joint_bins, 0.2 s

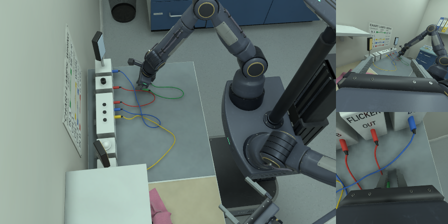R joints 4 40 -5 102 -55 20 49, 545 -277 21, 36 -8 -93, -20 -98 0, 24. L joints -40 -48 -72 109 25 77 90, 285 370 334, 58 -81 -7, -80 -58 12, 110. Torso joints 505. Base. Camera 570 619 1348, -10 -48 -87, -99 13 4

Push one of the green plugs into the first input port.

121 131 125 128 127 127 135 56 128 128 128 128 128 128 128 255 128 128 128 128
